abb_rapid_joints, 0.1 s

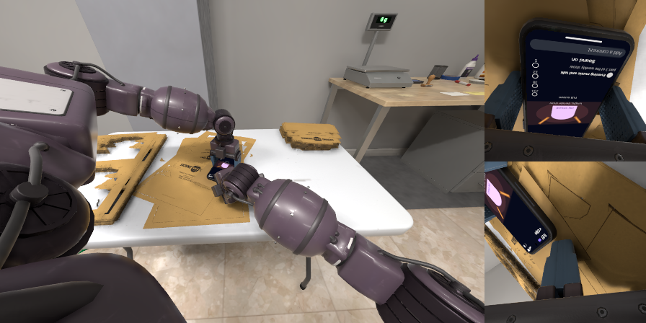R joints 103 4 -69 82 -138 57 -66, 565 363 19, 16 67 -72, -19 -70 -69, 0. L joints 76 99 -55 107 90 -69 55, 661 446 21, 0 -1 -100, 40 -92 0, 84. Torso joints 62. Camera 332 58 415, 59 54 -61, 68 -74 0
T_ROB_R: MoveAbsJ [102.5,3.5,-68.7,81.8,-138.3,56.5,-66.3], vmax, fine, tool0;
T_ROB_R: g_MoveTo 0.0;
T_ROB_L: MoveAbsJ [76.4,98.6,-54.7,106.8,90.3,-68.6,55.1], vmax, fine, tool0;
T_ROB_L: g_MoveTo 84.1;
Set_torso [62.2];

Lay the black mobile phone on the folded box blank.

T_ROB_R: MoveAbsJ [102.7,3.6,-68.6,81.9,-138.2,56.7,-66.2], vmax, fine, tool0;
T_ROB_R: g_MoveTo 0.2;
T_ROB_L: MoveAbsJ [76.4,98.7,-54.7,107.0,90.1,-68.6,55.3], vmax, fine, tool0;
T_ROB_L: g_MoveTo 89.6;
